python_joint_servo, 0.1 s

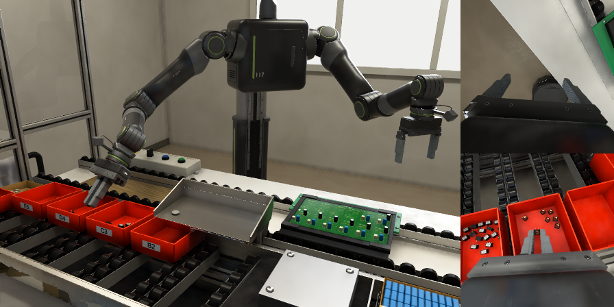R joints 0 54 81 13 -56 -118, 473 -695 75, 42 -60 -68, -82 -58 0, 12. L joints 49 11 68 14 -116 8, 642 234 162, 0 0 -100, 0 -100 0, 110. Torso joints 753. Camera 1460 -620 526, -90 30 -32, 31 95 0
right.servo_j([-0.003, 0.935, 1.412, 0.235, -0.977, -2.055])
right.gripper.move(0.012)
left.servo_j([0.856, 0.201, 1.188, 0.241, -2.021, 0.145])
left.gripper.move(0.110)
torso.move(0.753)

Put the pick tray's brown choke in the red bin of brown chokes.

right.servo_j([0.007, 0.914, 1.339, 0.225, -0.915, -2.074])
right.gripper.move(0.008)
